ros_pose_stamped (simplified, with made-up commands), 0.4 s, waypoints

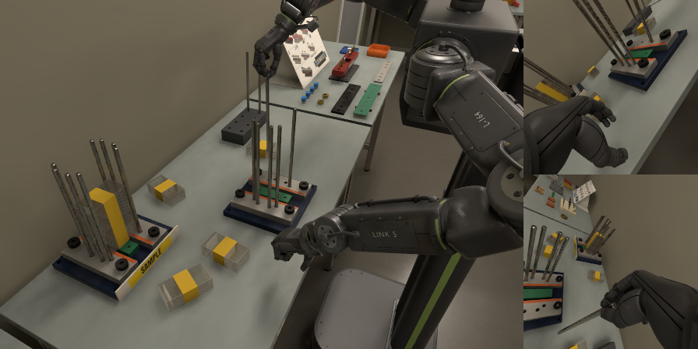R 475 33 326, 0 0 -100, 69 72 0, 0, tips 13 33 104, 20 44 105, 5 48 105, -9 36 48, -18 34 44. L 248 400 73, 0 0 -100, -96 27 0, 43, tips 13 -11 104, 20 -67 105, 5 -67 105, -8 -34 55, -18 -33 50. Base. Camera 103 882 691, 33 -72 -61, -91 -42 1
right_pose: {position: {x: 0.4748, y: 0.0334, z: 0.3260}, orientation: {x: -0.373, y: -0.928, z: -0.001, w: 0.001}}
right_gripper: {position: 0.0004}
right_thumb: {thumb_x: 0.0128, thumb_y: 0.0329, thumb_z: 0.1041}
right_index: {index_x: 0.0202, index_y: 0.0440, index_z: 0.1050}
right_middle: {middle_x: 0.0050, middle_y: 0.0478, middle_z: 0.1051}
right_ring: {ring_x: -0.0086, ring_y: 0.0357, ring_z: 0.0480}
right_little: {little_x: -0.0177, little_y: 0.0342, little_z: 0.0438}
left_pose: {position: {x: 0.2477, y: 0.3999, z: 0.0732}, orientation: {x: -0.603, y: 0.798, z: -0.002, w: 0.001}}
left_gripper: {position: 0.0425}
left_thumb: {thumb_x: 0.0129, thumb_y: -0.0115, thumb_z: 0.1040}
left_index: {index_x: 0.0203, index_y: -0.0667, index_z: 0.1054}
left_middle: {middle_x: 0.0054, middle_y: -0.0666, middle_z: 0.1055}
left_ring: {ring_x: -0.0082, ring_y: -0.0339, ring_z: 0.0553}
left_little: {little_x: -0.0182, little_y: -0.0331, little_z: 0.0497}
base: {forward: 0.0000, left: 0.0000, turn_left: 0.000}

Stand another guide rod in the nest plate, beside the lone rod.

right_pose: {position: {x: 0.4063, y: 0.0962, z: 0.3200}, orientation: {x: -0.327, y: -0.945, z: -0.002, w: 0.003}}
right_gripper: {position: 0.0003}
right_thumb: {thumb_x: 0.0127, thumb_y: 0.0397, thumb_z: 0.1016}
right_index: {index_x: 0.0189, index_y: 0.0417, index_z: 0.1043}
right_middle: {middle_x: 0.0047, middle_y: 0.0422, middle_z: 0.1024}
right_ring: {ring_x: -0.0089, ring_y: 0.0350, ring_z: 0.0475}
right_little: {little_x: -0.0172, little_y: 0.0335, little_z: 0.0437}
left_pose: {position: {x: 0.2476, y: 0.3995, z: 0.0731}, orientation: {x: -0.603, y: 0.798, z: -0.002, w: 0.001}}
left_gripper: {position: 0.0424}
left_thumb: {thumb_x: 0.0128, thumb_y: -0.0115, thumb_z: 0.1040}
left_little: {little_x: -0.0181, little_y: -0.0330, little_z: 0.0495}
base: {forward: 0.0001, left: 0.0001, turn_left: 0.000}
